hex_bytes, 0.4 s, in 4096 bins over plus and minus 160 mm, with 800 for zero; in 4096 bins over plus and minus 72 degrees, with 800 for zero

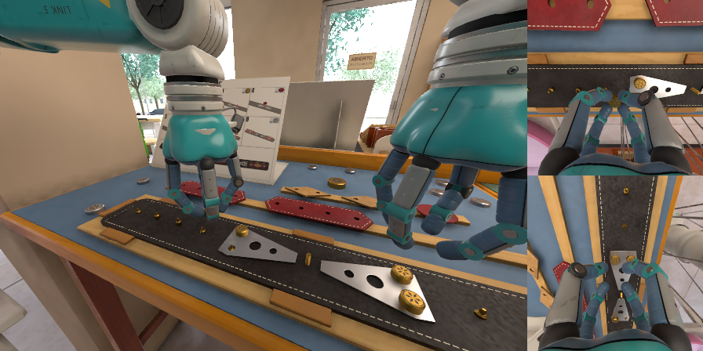R 153 116 139, 0 100 0, -92 0 -40, 31, tips 0 -22 124, 22 0 123, 0 22 123, -22 0 123. L -76 137 214, 0 100 0, 92 0 40, 15, tips 0 14 123, 15 0 123, 0 -15 123, -14 0 123. Base. Camera 1059, 0 38 92, 100 0 0

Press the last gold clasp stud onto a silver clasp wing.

800800800800800800C1E8008008008008008008008008008008008006308CA8BF800800800FF7800800800800800800800800800800800800800800800
